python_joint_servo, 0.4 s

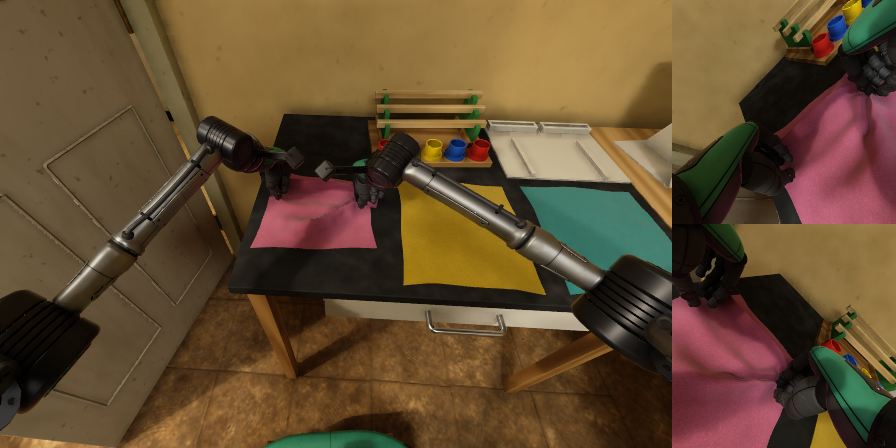R joints 55 29 -57 92 26 -71 47, 594 -87 816, 2 0 -100, 100 8 2, 0, tips 17 40 123, 20 54 125, 2 49 126, -13 47 122, -28 49 109. L joints 51 21 -41 83 31 -69 18, 624 92 826, 0 0 -100, -95 32 0, 8, tips 15 -35 124, 21 -56 126, 4 -60 125, -13 -60 121, -28 -61 109. Torso joints 233. Base. Head -3 42. Camera 141 -4 1280, 64 -4 -76, -5 -100 1
right.servo_j([0.963, 0.511, -0.999, 1.605, 0.461, -1.242, 0.825])
right.gripper.move(0.000)
right.move_thumb(0.017, 0.040, 0.123)
right.move_index(0.020, 0.054, 0.125)
right.move_middle(0.002, 0.049, 0.126)
right.move_ring(-0.013, 0.047, 0.122)
right.move_little(-0.028, 0.049, 0.109)
left.servo_j([0.886, 0.375, -0.716, 1.443, 0.550, -1.202, 0.307])
left.gripper.move(0.008)
left.move_thumb(0.015, -0.035, 0.124)
left.move_index(0.021, -0.056, 0.126)
left.move_middle(0.004, -0.060, 0.125)
left.move_ring(-0.013, -0.060, 0.121)
left.move_little(-0.028, -0.061, 0.109)
torso.move(0.233)
base.move(0.000, 0.000, 0.000)
head.move(-0.052, 0.733)

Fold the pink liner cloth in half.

right.servo_j([0.959, 0.509, -1.002, 1.598, 0.462, -1.240, 0.825])
right.move_thumb(0.018, 0.063, 0.112)
right.move_index(0.020, 0.038, 0.118)
right.move_middle(0.005, 0.038, 0.121)
left.servo_j([0.942, 0.332, -0.714, 1.333, 0.563, -1.175, 0.264])
left.gripper.move(0.011)
left.move_thumb(0.015, -0.034, 0.125)
left.move_index(0.021, -0.059, 0.126)
